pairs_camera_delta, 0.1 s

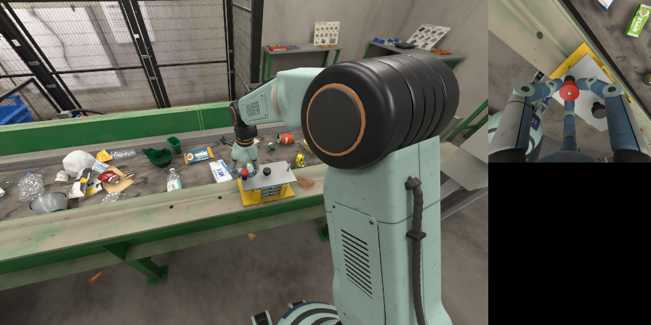R 1 37 675, -1 70 71, 88 -34 34, 25, tips 0 -20 145, 17 10 145, -18 10 145. Base. Camera 639, 0 -70 -71

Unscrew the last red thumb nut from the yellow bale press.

position x=+0 y=-1 z=-1 rotation rx=+0.0 ry=-19.3 rz=-19.5 grip=-15 thumb thumb_x=+0 thumb_y=+15 thumb_z=-7 index index_x=-18 index_y=-10 index_z=-10 middle middle_x=+19 middle_y=-10 middle_z=-10 | base forward=+0 left=+0 turn_left=+0.0
